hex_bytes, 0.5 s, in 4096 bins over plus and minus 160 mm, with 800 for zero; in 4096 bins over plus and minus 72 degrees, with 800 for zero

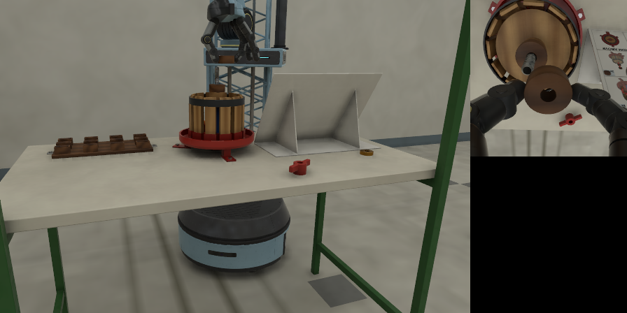R -29 7 1210, 3 100 1, 94 -3 35, 47, tips 0 -37 175, 30 94 176, 0 33 177, -30 94 176. Base. Camera 1063, 0 28 96, 100 -2 0

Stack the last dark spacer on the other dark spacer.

8876F18A180880A801C95800800800800800800800800800800800800800800800
